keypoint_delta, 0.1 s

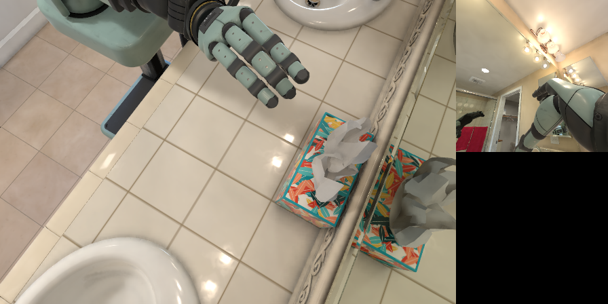R 69 241 159, 68 21 -70, -19 -87 -45, 96, tips 15 -12 123, 21 106 124, 4 106 125, -13 107 122. Camera 601, 0 95 31, 100 0 0

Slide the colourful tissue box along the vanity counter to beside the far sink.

R536503526468540517549530536t500500500i500500500m500500500r500500500
